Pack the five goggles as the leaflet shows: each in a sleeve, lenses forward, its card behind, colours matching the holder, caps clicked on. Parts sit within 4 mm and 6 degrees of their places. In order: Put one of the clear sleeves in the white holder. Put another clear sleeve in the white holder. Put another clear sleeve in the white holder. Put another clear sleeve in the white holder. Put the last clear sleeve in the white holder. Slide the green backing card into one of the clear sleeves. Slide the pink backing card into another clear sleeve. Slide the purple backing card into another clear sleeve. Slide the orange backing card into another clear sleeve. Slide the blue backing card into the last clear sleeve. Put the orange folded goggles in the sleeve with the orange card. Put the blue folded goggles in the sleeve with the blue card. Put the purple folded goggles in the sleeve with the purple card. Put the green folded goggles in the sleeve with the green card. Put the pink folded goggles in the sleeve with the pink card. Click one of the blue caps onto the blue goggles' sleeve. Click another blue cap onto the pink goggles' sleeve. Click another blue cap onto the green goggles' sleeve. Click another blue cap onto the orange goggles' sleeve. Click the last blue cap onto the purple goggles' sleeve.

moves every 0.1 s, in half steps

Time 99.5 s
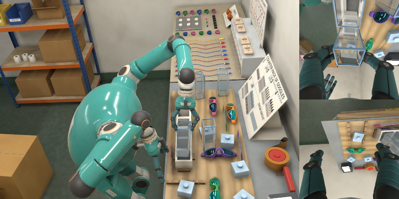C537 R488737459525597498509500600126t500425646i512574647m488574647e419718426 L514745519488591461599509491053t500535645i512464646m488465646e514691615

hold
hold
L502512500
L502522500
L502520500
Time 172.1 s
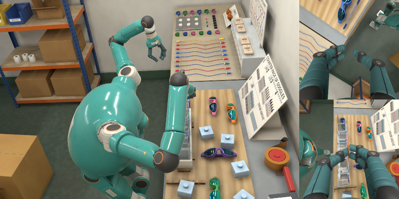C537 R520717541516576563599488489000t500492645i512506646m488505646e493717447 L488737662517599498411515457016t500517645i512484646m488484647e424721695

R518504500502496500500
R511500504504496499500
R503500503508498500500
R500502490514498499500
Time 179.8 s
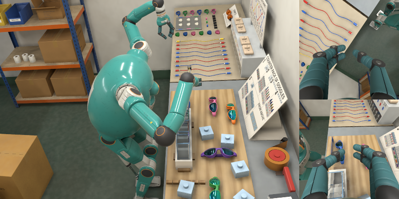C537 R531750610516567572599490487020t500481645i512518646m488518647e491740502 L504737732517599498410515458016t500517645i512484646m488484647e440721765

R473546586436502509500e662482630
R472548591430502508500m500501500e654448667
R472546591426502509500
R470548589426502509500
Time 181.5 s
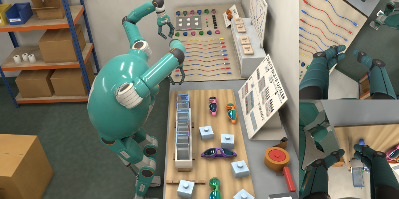C537 R513782662496585447600499492022t500480645i512519646m488519647e512713622 L504737732517599498410515458016t500517645i512484646m488484647e440721765

R498524484
R497548468
R497550468
R499536478
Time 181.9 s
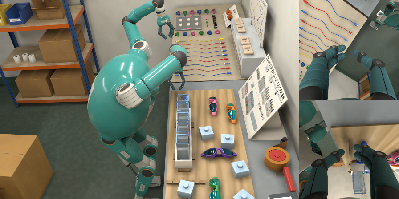C537 R512790658496585447600499492022t500480645i512519646m488519647e515716618 L504737732517599498410515458016t500517645i512484646m488484647e440721765

R499524486
R498516490t500503500i500496500m500495500
Rt500504500i500495500
Rt500504500m500495500
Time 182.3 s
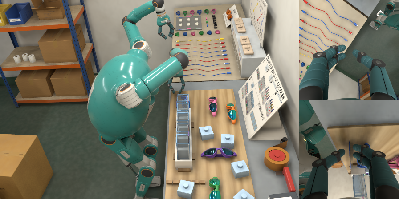C537 R512794655496585447600500492017t500482645i512516647m488516647e517718617 L504737732517599498410515458016t500517645i512484646m488484647e440721765

Rt500504500i500495500m500494500
Rt500504500i500495500m500494500
Rt500504500i500495500m500494500
Rt500504500i500495500m500494500
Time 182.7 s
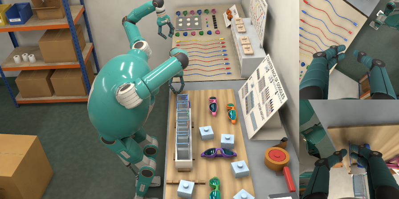C537 R512794655496585447600500492006t500487645i512511647m488510647e517717617 L504737732517599498410515458016t500517645i512484646m488484647e440721765

Rt500504500i500495500m500494500
Rt500504500i500495500
Rt500504500i500496500
Rt500502499i500498499m500497498
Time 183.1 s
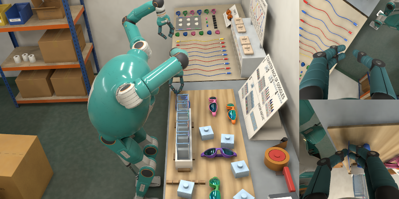C537 R512794655496585447600499492000t500490646i512507647m488506647e517717617 L504737732517599498410515458016t500517645i512484646m488484647e440721765

Rt500507496i500494496m500493496
R500500500t500511494i500491495m500490495
hold
Rt500511495
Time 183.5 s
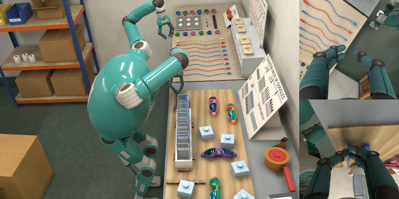C537 R512794655496585447600499492000t500491645i512506646m488504646e517717617 L504737732517599498410515458016t500517645i512484646m488484647e440721765

hold
R500496500
R502474500
R501446498
R501414496510500500500e498436466
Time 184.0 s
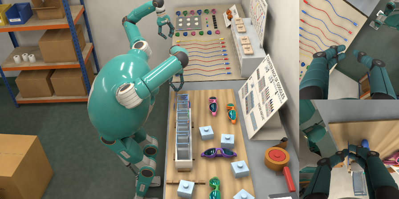C537 R512788655496585448600499492000t500492645i512506646m488504646e517714615 L504737732517599498410515458016t500517645i512484646m488484647e440721765

R500390492522500497500
R501378485536500494500
R501376479544500494500
R506374472550500492500
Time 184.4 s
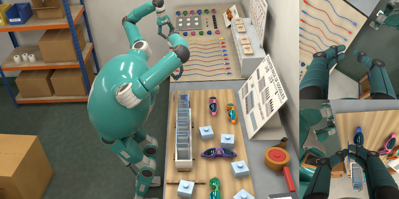C537 R512763653500595470600497492000t500492645i512506646m488504646e518696597 L504737732517599498410515458016t500517645i512484646m488484647e440721765

R506376464552502492500e492440362
R507382453550502492500e485456356
R510388444550500494500e481476350
R513396431550500494500
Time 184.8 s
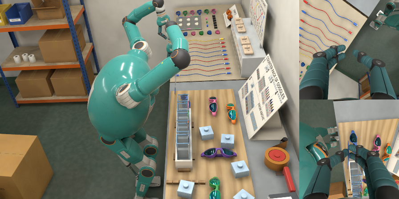C537 R514737644507599508599494490000t500492645i512506646m488504646e515686565 L504737732517598498410515458016t500517645i512484646m488484647e440721765

R515406416550500494500
R518424403550500494500
R520434395550500494500
R520446391548500495500
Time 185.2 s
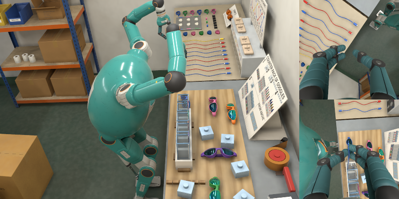C537 R518719625512588545599493488000t500492645i512506646m488504646e505694529 L504737732517599498410515458016t500517645i512484646m488484647e440721765

R520454393542500496500e410562371
R519466405528500498500
R515478423514500499500
R510498448506500501500
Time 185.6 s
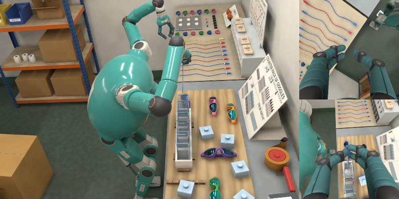C537 R521711604515575564599493486000t500492645i512506646m488504646e489705508 L504737732517598498410515458016t500517645i512484646m488484647e440721765

R509512467
R505512485
hold
hold
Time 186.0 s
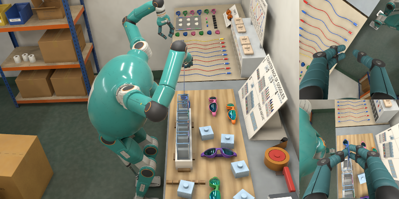C537 R522713600514575565599494486000t500492645i512506646m488504646e485707505 L504737732517599498410515458016t500517645i512484646m488484647e441721765

hold
hold
R503496505499496496500
R506494509498494492500
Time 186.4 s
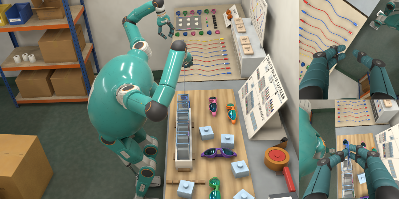C537 R522712600514575565599492487000t500492645i512506646m488504646e486707506 L504737732517599498410515458016t500517645i512484646m488484647e441721765

R506508507
R502522501
R506526499
R510520500
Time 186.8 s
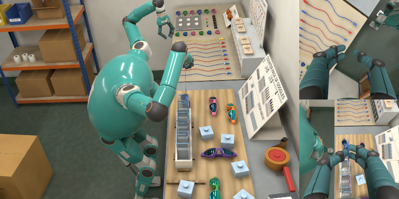C537 R524716601515575564599490488000t500492645i512506646m488504646e486708506 L504737732517599498410515458016t500517645i512484646m488484647e441721765

R516512500500498500500
R516504500500496500500
R511500504504496499500
R505500503508498498500
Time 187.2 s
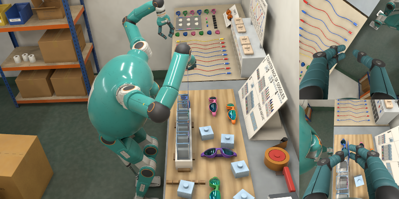C537 R527717601514574565599490491000t500492645i512506646m488504646e488710506 L504737732517599498410515458016t500517645i512484646m488484647e441721765

R499500488514498499500
R498502472520498499500
R499508461524498498500
R497514462524498498500
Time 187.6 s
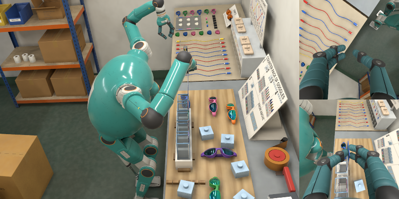C537 R526718597514565575599490491000t500492645i512506646m488504646e478714500 L504737732517599498410515458016t500517645i512484646m488484647e441721765

R496524466522498499500
R495534470518500500500
R495554477512504499500
R494574485508506500500
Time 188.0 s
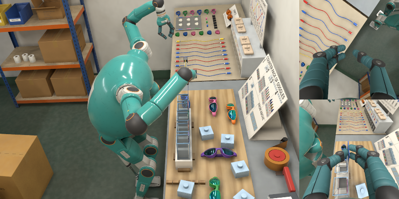C537 R525725590515554583599490489000t500492645i512506646m488504646e462715496 L504737732517599498410515458016t500517645i512484646m488484647e441721765

R495590495
R498600499500504500500
R500596500
R500584500
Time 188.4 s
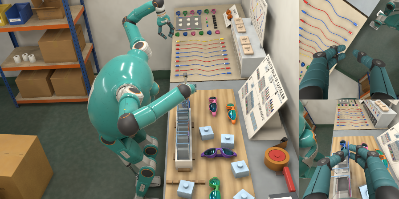C537 R525746590517553583599491486000t500492645i512506646m488504646e456715495 L504737732517599498410515458016t500517645i512484646m488484647e441721765

R500558500
R500530498
hold
R498502500
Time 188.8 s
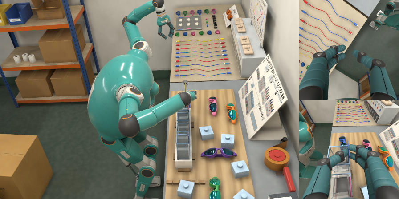C537 R525754590517553583599491486000t500492645i512506646m488504646e456716495 L504737732517599498410515458016t500517645i512484646m488484647e441721765

hold
R500500500
Rt500508496i500494497m500493497
Rt500503499i500498499m500498499
Rt500499500i500501500m500501500
Rt500498500i500502500m500502500
Rt500497500i500503500m500503500
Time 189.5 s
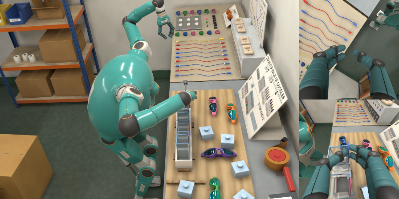C537 R525754590517553583599491486000t500489645i512508646m488506647e456716495 L504737732517599498410515458016t500517645i512484646m488484647e441721765

Rt500496500i500504500m500504500
Rt500492500i500508500m500510500
Rt500494500
Rt500497500
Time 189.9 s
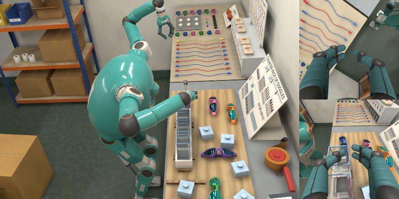C537 R525754590517553583599491486015t500482645i512515646m488515647e456716495 L504737732517599498410515458016t500517645i512484646m488484647e441721765

hold
hold
R500498500
R500494500
R503480493
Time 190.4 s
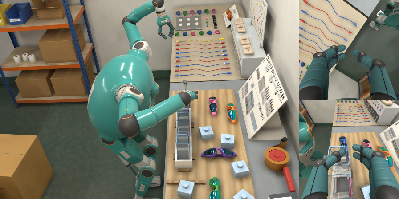C537 R525754590517553583599491486017t500482645i512516646m488516647e456716495 L504737732517599498410515458016t500517645i512484646m488484647e441721765

R510466491498500500500t500495501i500506501m500505500
R539468509490500502500t500493501i500508501m500507500e555518499
R573480530480498503500t500496500i500505500m500504500e617534508
R593496546464498504500t500490500i500510500m500510500
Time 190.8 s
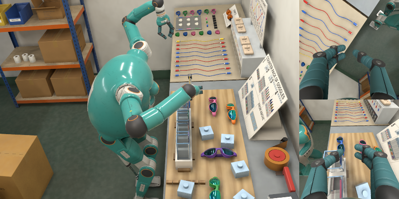C537 R533748591516559579599491487028t500477646i512522647m488522647e468719496 L503737732517598498410515458016t500517645i512484646m488484647e440721765

R599510555448500506500t500497500i500503500m500503500
R595524556442502505500t500490500i500510500m500510500
R591536555440502506500
R586548552438502506500
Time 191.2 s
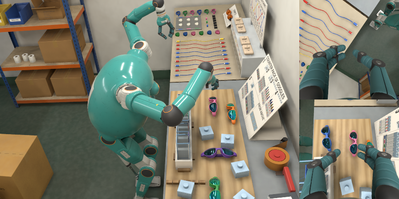C537 R553753602511586550599492491046t500468646i512531647m488530647e505720514 L504737732517599498410515458016t500517645i512484646m488484647e440721765

R584556550440500506500
R581564549440498508500
R579568547440500508500e573488664
R572566545444500507500
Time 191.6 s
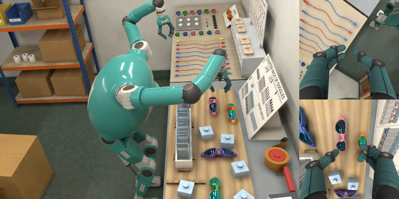C537 R571766611505600508600496494050t500466646i512533647m488533647e525716547 L504737732517599499410515458016t500517645i512484646m488484647e440721765

R565562540450498506500
R557558534460498505500
R550554529470498505500
R538544522484498502500
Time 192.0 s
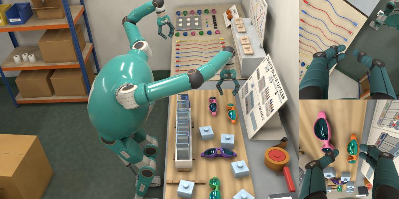C537 R584778618499597477600500495050t500466646i512533647m488533647e531722580 L504737732517599498410515458016t500517645i512484646m488484647e441721765

R526534514494498499500
R515520505
hold
hold
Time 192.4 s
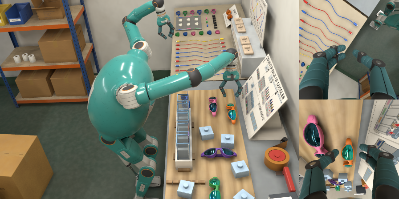C537 R588782620500597474600499495050t500466646i512533647m488533647e530726588 L504737732517599498410515458016t500517645i512484646m488484647e440721765

R500502500500500500500
hold
hold
hold
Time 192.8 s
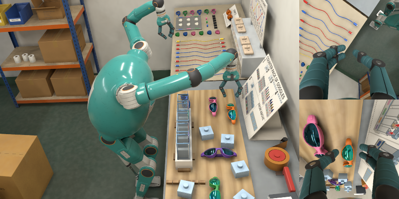C537 R588782620500597474600499495050t500466646i512533647m488533647e530726588 L504737732517599498410515458016t500517645i512484646m488484647e440721765

R501528494500502498500
R499554488
R498558484
R501544485
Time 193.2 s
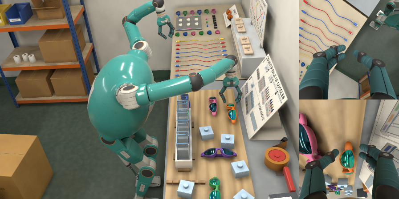C537 R588792617500597474600498495050t500466646i512533647m488533647e531730584 L504737732517599498410515458016t500517645i512484646m488484647e440721765

R500530492
R499520496
R500510498
hold
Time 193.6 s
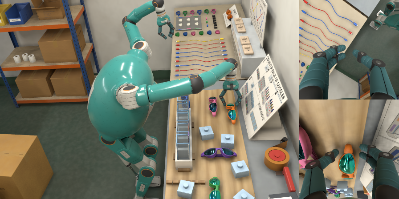C537 R588796617500597474600498495050t500466646i512533647m488533647e532733583 L504737732517599498410515458016t500517645i512484646m488484647e440721765

hold
Rt500505500i500495500m500495500
hold
Rt500505500i500495500m500495500
Rt500505500i500495500m500495500
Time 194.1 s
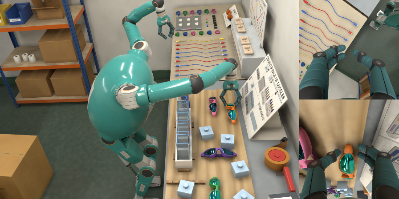C537 R588796617500597474600498495041t500471646i512528647m488528647e532733583 L504737732517599498410515458016t500517645i512484646m488484647e440721765

Rt500505500i500495500m500495500
Rt500505500i500495500m500495500
Rt500505500i500495500m500495500
Rt500505500i500495500m500494500
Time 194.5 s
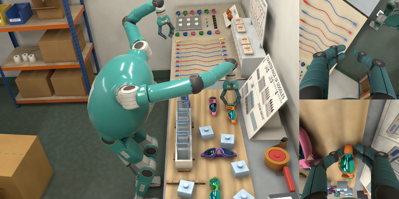C537 R588796617500597474600498495029t500477646i512523647m488522647e532733583 L504737732517599498410515458016t500517645i512484646m488484647e440721765

Rt500505500i500495500m500495500
Rt500505500i500495500m500494500
Rt500505500i500495500m500494500
Rt500500499i500495500m500499500
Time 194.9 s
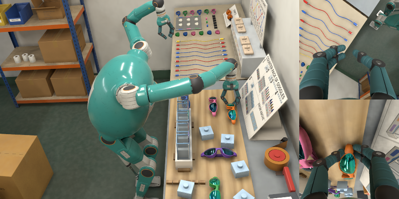C537 R588796617500597474600498495020t500481646i512517647m488518648e532733583 L504737732517599498410515458016t500517645i512484646m488484647e440721765

Rt500500499i500494499m500500499
Rt500508497i500496498m500493497
Rt500521492i500489495m500484494
Rt500531485i500481491m500477490
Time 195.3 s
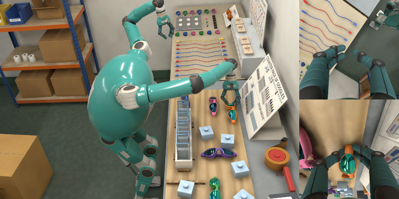C537 R588796617500597474600498495017t500482645i512515646m488517646e532733583 L504737732517599498410515458016t500517645i512484646m488484647e440721765

Rt500532483i500477489m500475489
R500490500t500530484e498486500
R500472500m500474489
R502450500
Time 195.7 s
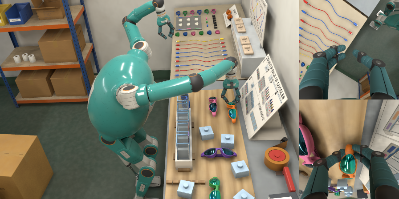C537 R588792617500597474600498495015t500483645i512515646m488517646e532730583 L504737732517599498410515458016t500517645i512484646m488484647e441721765

R500434500
R500430500
R500440500
R500458500
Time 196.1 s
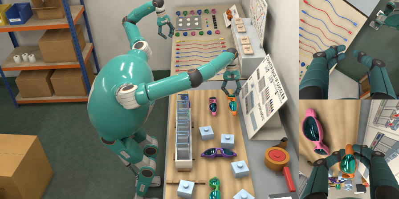C537 R588778617500597475600498494015t500483645i512515646m488517647e531724583 L504737732517599498410515458016t500517645i512484646m488484647e440721765

R500482500
hold
hold
B499500500
B492500500
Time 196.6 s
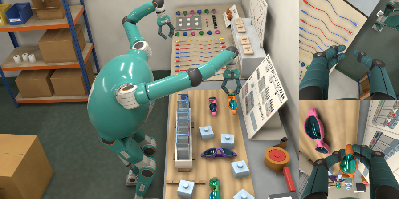C537 R587777617500597474600499495015t500483645i512515646m488517647e530723584 L504737732517599498410515458016t500517645i512484646m488484647e440721765

B479501501
B464502502
R490494502500500498500 B451503502
B444504502
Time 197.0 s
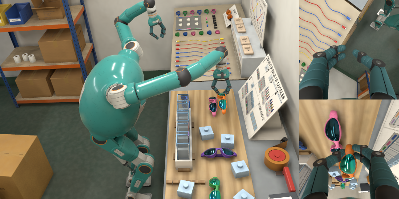C537 R571777620500597474600498495015t500483645i512515646m488517647e517723586 L486737735517599498411515458016t500517645i512484646m488484647e426721767

B442504502
B445503502
B451503502
B463502502
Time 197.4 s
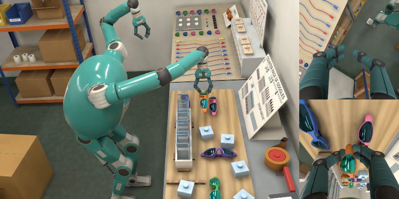C537 R547777624501597474600498496015t500483645i512515646m488517647e493723590 L462737739517598498411515457016t500517645i512484646m488484647e401721771

B477502501
hold
hold
hold
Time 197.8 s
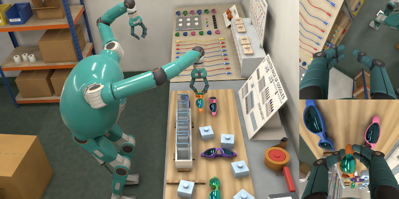C537 R545778625501597474600498496015t500483645i512515646m488517647e487723591 L459737740517599498411515457016t500517645i512484646m488484647e395721772

hold
hold
hold
hold
